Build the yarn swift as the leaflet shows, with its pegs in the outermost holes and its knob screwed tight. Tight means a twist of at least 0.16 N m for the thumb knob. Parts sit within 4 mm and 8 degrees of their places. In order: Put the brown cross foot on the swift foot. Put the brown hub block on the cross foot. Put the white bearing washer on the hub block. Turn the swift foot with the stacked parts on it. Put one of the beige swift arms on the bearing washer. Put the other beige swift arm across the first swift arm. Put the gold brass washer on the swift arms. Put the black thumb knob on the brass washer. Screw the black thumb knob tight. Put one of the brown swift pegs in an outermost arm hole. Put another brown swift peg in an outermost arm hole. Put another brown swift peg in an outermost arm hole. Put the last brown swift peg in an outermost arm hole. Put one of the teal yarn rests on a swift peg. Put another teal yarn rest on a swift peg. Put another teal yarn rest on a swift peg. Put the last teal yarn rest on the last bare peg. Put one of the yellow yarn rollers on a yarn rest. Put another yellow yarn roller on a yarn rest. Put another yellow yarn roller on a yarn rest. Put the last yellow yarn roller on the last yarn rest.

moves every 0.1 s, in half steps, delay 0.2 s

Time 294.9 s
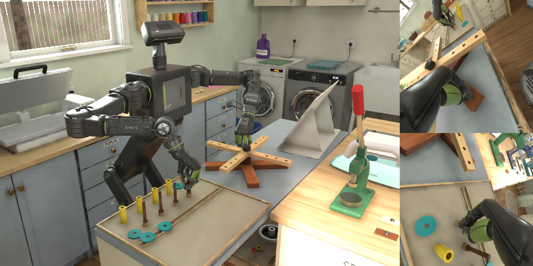C521 R485652515481596482598519495000t515545622i523547624m506547624r490543556l478542551e396597529 L543657609501600499542500591000t515435613i520462620m505459620r488451621l472447610e566601704

R500504502
hold
hold
hold
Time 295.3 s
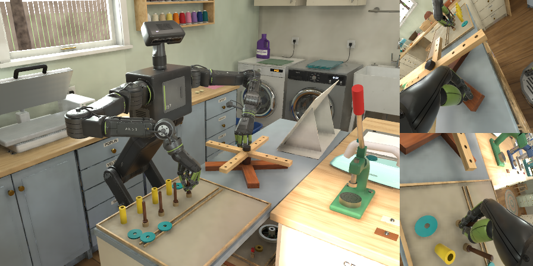C521 R485654515481596482598518495000t515545622i523547624m506547624r490543556l478542551e396597529 L543657609501600499542500591000t515435613i520462620m505459620r488451621l472447610e566601704

Rt501502500i499500500m500500499l500500501
Rt501494501i501507501m501508501r500499504l501498504
Rt500485503i502515502m501516502r500500507l501497506
Rt500483502i501517501m501517502r500498509l500499505
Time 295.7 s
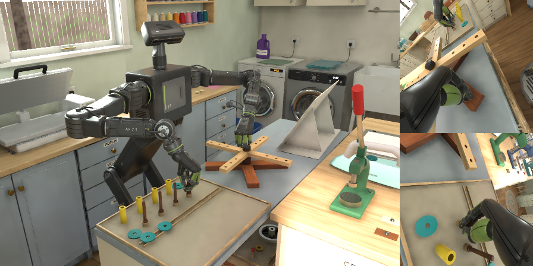C521 R485654515481596482598518495000t515545622i523547624m506547623r490543556l478542551e396597529 L543657609501600499542500591000t515435613i520462620m505459620r488451621l472447610e566601704

Ri500517501m500515501l500499505
Ri500514500 Lt505489492
Ri499512501 Lt505492495i499508495
Ri500506500m500499500 Lt505494496
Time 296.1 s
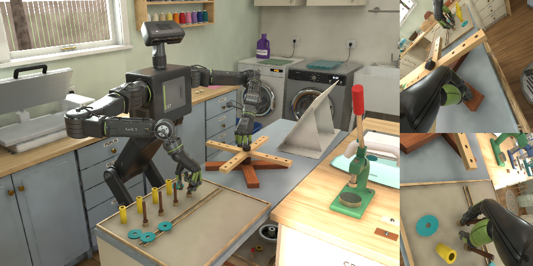C521 R485654516481596482598519495019t515529624i524561624m506565625r490541565l479539557e396597529 L543657609501600499542500591000t515431611i520463619m505460619r488451620l472447610e566601704

Ri500498500 L501512508
Ri500496500
Ri500496500
hold
